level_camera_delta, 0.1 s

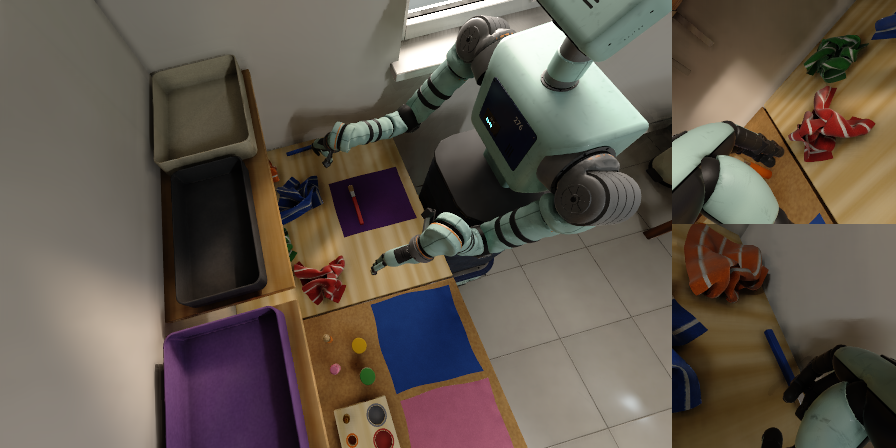R -107 880 637, 0 100 -1, -73 1 69, 15, tips 14 20 91, 14 59 92, 5 36 62. L 95 772 216, 0 100 0, 97 0 26, 81, tips 13 10 103, 18 -89 104, 3 -90 105. Base. Camera 955, -6 92 40, 100 7 0

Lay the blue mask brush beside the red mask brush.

R485500520501516500499t500500500i500500500m500500500 L500500500 B500500500
